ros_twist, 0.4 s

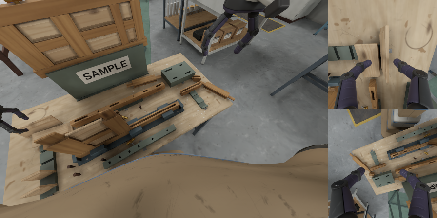R 381 -219 410, 2 0 -100, 0 100 0, 84, tips 0 -50 146, 0 50 147. L 375 628 114, 0 0 -100, 93 37 0, 52, tips 0 35 146, 0 -34 147. Base. Camera 97 -6 608, 48 -7 -87, -13 -99 0

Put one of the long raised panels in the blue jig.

right_twist: {linear: {x: 0.000, y: 0.000, z: 0.000}, angular: {x: 0.00, y: 0.00, z: 0.00}}
right_gripper: {position: 0.084}
right_thumb: {thumb_x: 0.000, thumb_y: 0.000, thumb_z: 0.000}
right_index: {index_x: 0.000, index_y: 0.000, index_z: 0.000}
left_twist: {linear: {x: 0.004, y: -0.007, z: -0.072}, angular: {x: 0.02, y: 0.00, z: 0.02}}
left_gripper: {position: 0.052}
left_thumb: {thumb_x: 0.000, thumb_y: 0.000, thumb_z: 0.000}
left_index: {index_x: 0.000, index_y: 0.000, index_z: 0.000}
cmd_vel: {linear: {x: 0.000, y: 0.000}, angular: {z: 0.000}}
